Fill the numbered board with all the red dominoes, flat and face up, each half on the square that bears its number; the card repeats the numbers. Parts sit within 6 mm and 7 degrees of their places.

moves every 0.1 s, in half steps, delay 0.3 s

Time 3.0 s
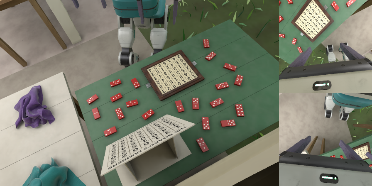C561 R424636445500600500599500485128e362603470 L503645418500600500401500515128e567610438

hold
B504500503
B513500512
B526501525
B538501537
L503502497 B548502546
B556502552
R502500499 B561503557
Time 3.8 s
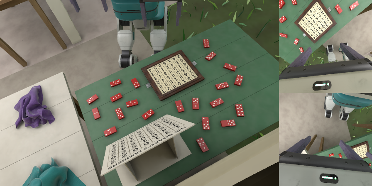C561 R428636436500600500600500490128e364603460 L507645413500600500400500510128e570610436

B562504560
B561504559
L501500502 B557503555
B551502549
B542502540
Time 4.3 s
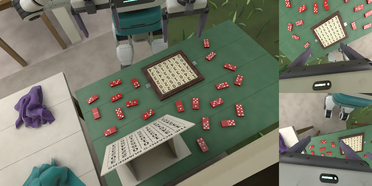C561 R446636396500600500599500511128e377603409 L529645390500600500401500489128e584610427

B531501530
B519500519
L498498501
R498500501
L498498501
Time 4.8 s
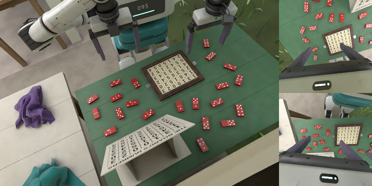C561 R465636369500600500596500527128e397603368 L548645377500600500404500473128e598610422

hold
hold
hold
R500500500500502500460 L502504500500500500460
R496500499500508500460 L508520502500496500460e509500513
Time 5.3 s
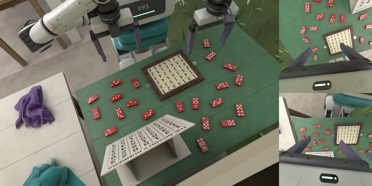C561 R465636369500600500596500527128e398603366 L548645377500600500404500473128e598610422

R489502495500516500460e482488514 L519542505500488500460e522500528
R475508492500540500500e457470532 L545568509500474500500e535500558
R460518486500566500460e438464548 L574588517500460500460e546510578
R449538481500584500500e432486543 L596598522500448500460e551536585
R442558477500596500500e432516532 L608598523500440500468e546552586
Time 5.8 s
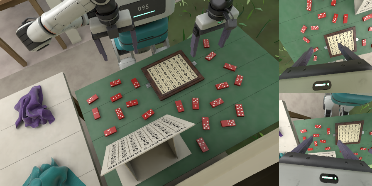C561 R464637368500600500598500517098e397602367 L551651377500600500406500466100e601610425

R440572477500600500500e433534527 L610590523500440500500e537552582
R440580477498602500500e438542526 L601576523500444500500e527544573
R440584477500602500500e440544526 L576558517500458500500e515530553
R438586476500602500500e446546528 L549542510500474498500
R438582476500602500500e449546530 L524524504499488498500
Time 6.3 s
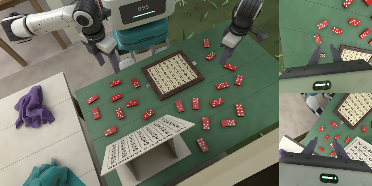C561 R449651363500600500577500437069e379601377 L578677383499600500435500424041e613620447

R439576479500600500500e455544532 L508512502
R439566479500600500500 L502504500500498498500
R440558477500600502500
R442548477500598502500 L498500500500500500500
R447538481500590502500
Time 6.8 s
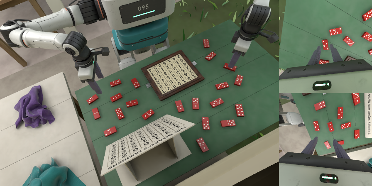C561 R432673357500600500492501400069e364614385 L588685385500600500449500414041e615625455

R458526485498568500500 L500498500
R474518489498544500500
R487510495500522502500
R496504499
R500502500
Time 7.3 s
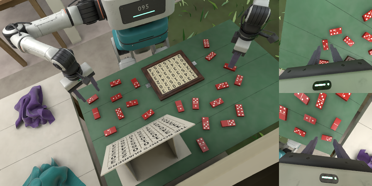C561 R418684352501600500423501436069e357623393 L588685385500600500450500414041e615625455

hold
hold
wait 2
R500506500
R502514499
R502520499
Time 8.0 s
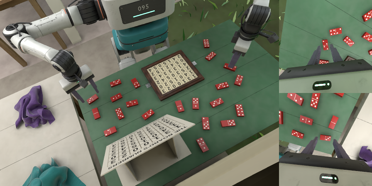C561 R417685351500600500420500440069e356624394 L588685385500600500450500414041e615625455

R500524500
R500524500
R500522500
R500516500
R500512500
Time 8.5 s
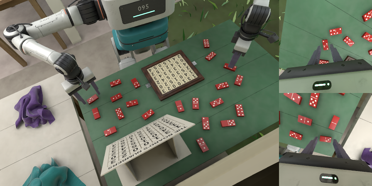C561 R418690351500600500420500440069e356625394 L588685385500600500450500414041e615625455

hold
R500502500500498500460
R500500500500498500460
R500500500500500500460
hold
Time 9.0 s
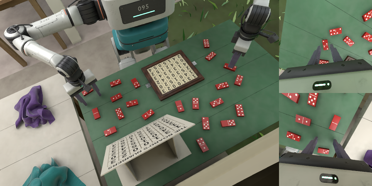C561 R418693351500600500420500440069e356626394 L588685385500600500450500414041e615625455

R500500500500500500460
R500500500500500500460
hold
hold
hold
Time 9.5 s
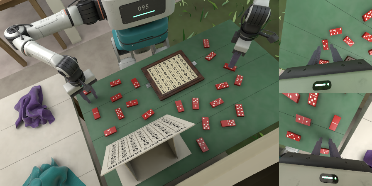C561 R418693351500600500420500440029e356626394 L588685385500600500450500414041e615625455

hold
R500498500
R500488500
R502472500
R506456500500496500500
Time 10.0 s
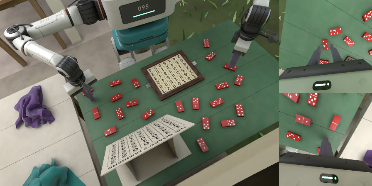C561 R418693351500600500420500440000e356626394 L588685385500600500450500414041e615625455

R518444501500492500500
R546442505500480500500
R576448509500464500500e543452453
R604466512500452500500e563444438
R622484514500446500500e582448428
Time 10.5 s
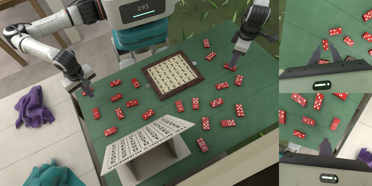C561 R421683351500600500423500436000e357623392 L588685385500600500450500414041e615625455

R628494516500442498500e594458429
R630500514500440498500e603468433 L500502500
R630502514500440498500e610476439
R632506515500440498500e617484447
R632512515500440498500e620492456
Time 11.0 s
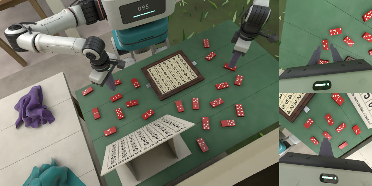C561 R451676355499600500462499407000e376610375 L588685385500600500450500414041e615625455

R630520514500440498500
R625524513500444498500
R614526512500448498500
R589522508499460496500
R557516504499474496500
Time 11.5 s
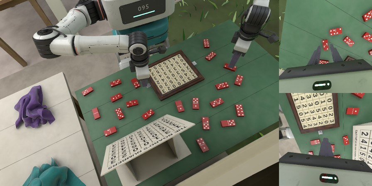C561 R487679359499600500518500402000e409606361 L588685385500600500450500414041e615625455

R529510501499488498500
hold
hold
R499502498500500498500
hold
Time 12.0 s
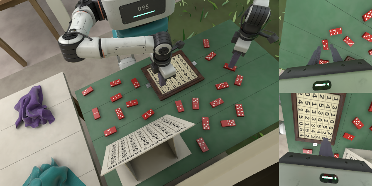C561 R504684361499600500544500410000e429610359 L588685385500600500450500414041e615625455

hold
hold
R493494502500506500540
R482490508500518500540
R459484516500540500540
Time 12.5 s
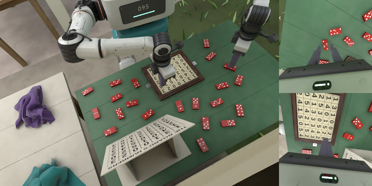C561 R504684360500600500544500410000e429611359 L588685385500600500450500414041e615625455

R434480525500562500528e437468511
R414478530500580500500
R401480531500590500500
R394488527502596500500
R393496523502598500500
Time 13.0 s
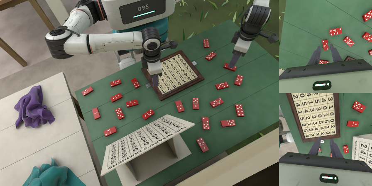C561 R493680364501600499508499400040e420607360 L588685385500600500450500414041e615625455

R392498518502596500500e394492543
R392500512503596503500e397498550
R389500505503598503500
R389500499501598502500
R390502493501596502500
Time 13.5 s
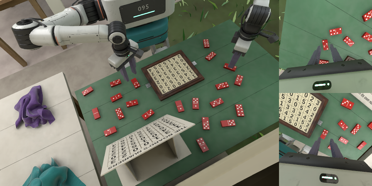C561 R464678371501600499427500432040e391602369 L588685385500600500450500414041e615625455

R392504487501596502500
R391512481501598502500
R392520477500596502500
R397524474501592502500
R406524472501586502500
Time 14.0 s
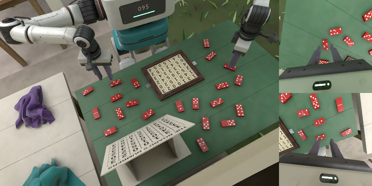C561 R435678370501600500401501517040e364612387 L588685385500600500450500414041e615625455

R428522476501566504500
R451518481501542504500
R474510489499520504500
R491504496500506502500
hold
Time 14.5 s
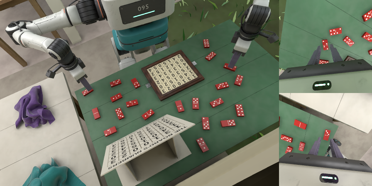C561 R412684364501600500439501579040e350630405 L587685385500600500450500414041e615625455

hold
hold
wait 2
R500508500
R500514500
R500520500
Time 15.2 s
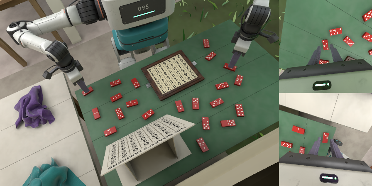C561 R409685363500600500444500583040e350631406 L588685385500600500450500414041e615625455

R500524500
R498524500
R500522500
R500518500
R500512500
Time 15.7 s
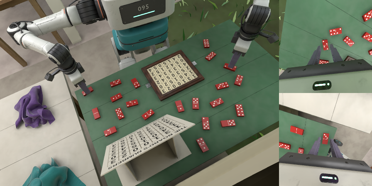C561 R409689363500600500444500583040e349632407 L588685385500600500450500414041e615625455

R500506498
R500502498500500500460
hold
hold
hold
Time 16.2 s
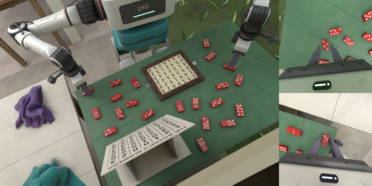C561 R409694363500600500444500583040e349633407 L588685385500600500450500414041e615625455

hold
hold
R500498500
R500486500
R500472500
R506456501500498500500
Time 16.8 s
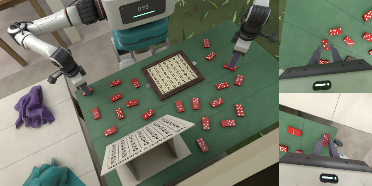C561 R409694362500600500444500583026e349633407 L588685385500600500450500414041e615625455

R516444500500494500500
R546442499500482500500e520450460
R575448498500468500500e536424441
R598466498500456500500
R614486498500450500500
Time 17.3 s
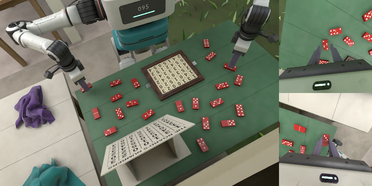C561 R412683362500600500441501580026e350630405 L587685385500600500450500414041e615625455

R622496498500448498500
R624498498501448496500
R624500498501446496500e602452431
R624502498500446498500e608458439
R624502498499446498500
